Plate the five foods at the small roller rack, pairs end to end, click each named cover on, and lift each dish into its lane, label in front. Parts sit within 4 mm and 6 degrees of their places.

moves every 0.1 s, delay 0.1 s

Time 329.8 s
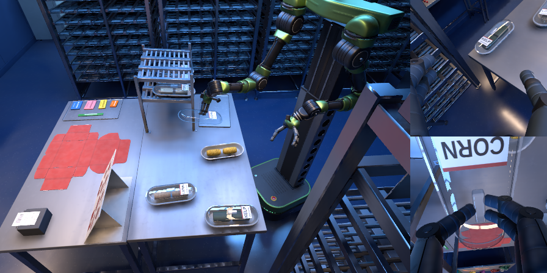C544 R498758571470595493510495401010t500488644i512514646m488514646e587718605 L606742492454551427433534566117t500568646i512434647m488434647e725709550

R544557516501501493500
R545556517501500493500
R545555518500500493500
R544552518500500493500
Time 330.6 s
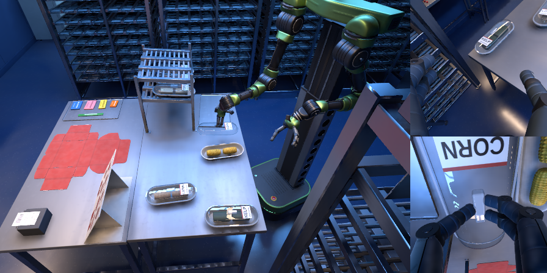C544 R524790580483598494508495400009t500488644i512514646m488514646e604726617 L606742492454551427433534566117t500568646i512434647m488434647e725709550

hold
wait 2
R501500501
hold
hold
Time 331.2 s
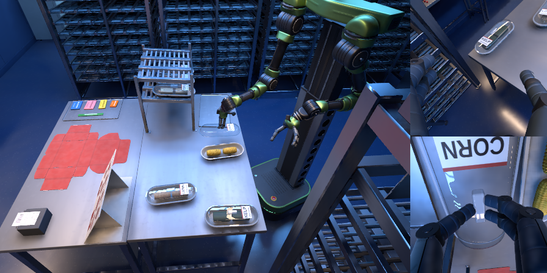C544 R526793581485599494509495401009t500488644i512514646m488514646e606726618 L606742492454551427433534566117t500568646i512434647m488434647e725709550

Rt500526486m500475487
R500500502
hold
hold
hold
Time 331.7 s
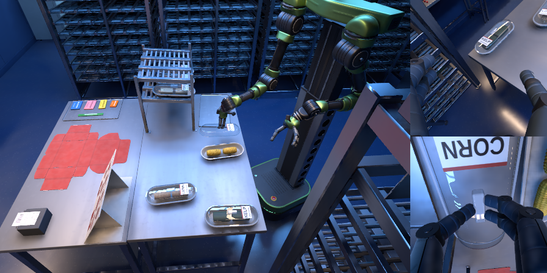C544 R526793582485599494509495401009t500488644i512514646m488514646e606726618 L606742492454551427433534566117t500568646i512434647m488434647e725709550

R500508501
R500516500499500500500
R499529500498500499500
R499537500
R499540500498500500500
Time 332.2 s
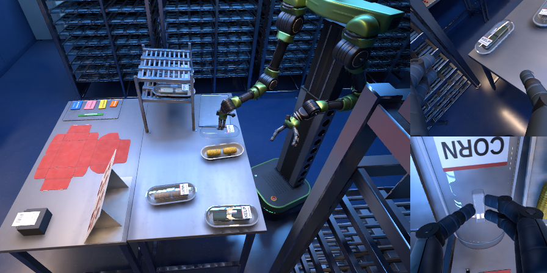C544 R526799582485599493509494401009t500488644i512514646m488514646e604726617 L606742492454551427433534566117t500568646i512434647m488434647e725709550

R500537500
R501529501499500500500
R501520500t500520490i500481491m500481491
Rt500507498i500493498m500493498
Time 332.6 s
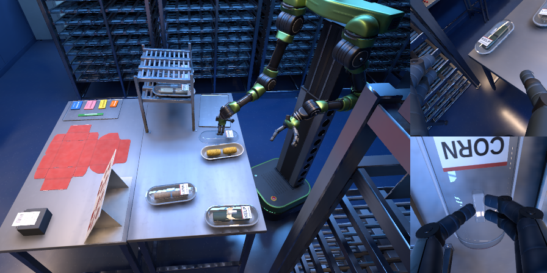C544 R526811582486599492509493401009t500488644i512514646m488514646e601725615 L606742492454551427433534566117t500568646i512434647m488434647e725709550

Rt500499500i500501500m500501500
R501499501t500498500i500502500m500502500
R501498501t500497500i500503500m500503500
R501496501t500496500i500504500m500504500
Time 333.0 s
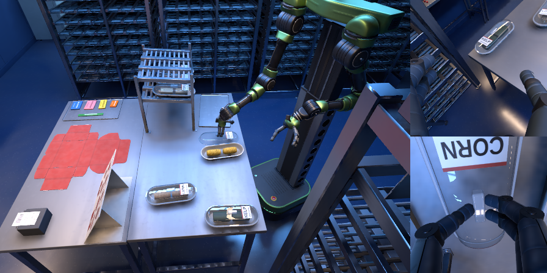C544 R526812581486599491509493401014t500485645i512517647m488517647e601725615 L606742492454551427433534566117t500568646i512434647m488434647e725709550

R501495501t500493500i500505500m500505500
Ri500503500m500503500
hold
Rt500498501
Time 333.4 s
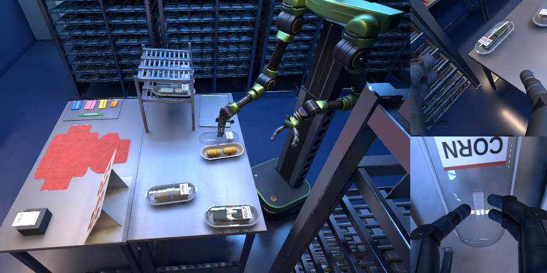C544 R526811582486599491509493401025t500478645i512521647m488521647e602725615 L606742492454551427433534566117t500568646i512434647m488434647e725709550

hold
hold
R500492500
R501483500t500496500i500504500m500504500
R505469500t500488500i500512500m500512500
